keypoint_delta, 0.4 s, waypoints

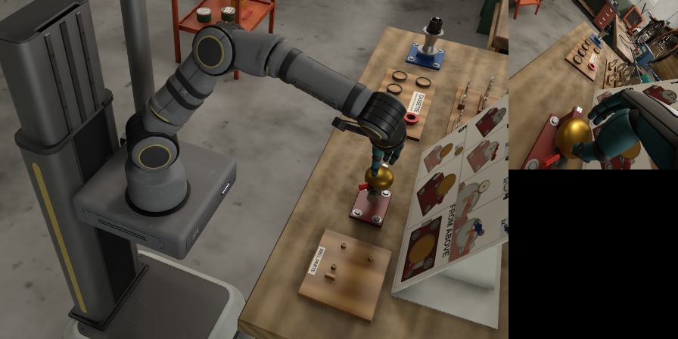R 289 733 778, -1 100 -2, 64 2 77, 40, tips 13 13 105, 17 65 106, 4 66 106. Base. Camera 855, 3 70 72, 100 -4 0

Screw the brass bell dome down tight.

R499518496508501506495499505t500500500i500500500m500500500 B500500500
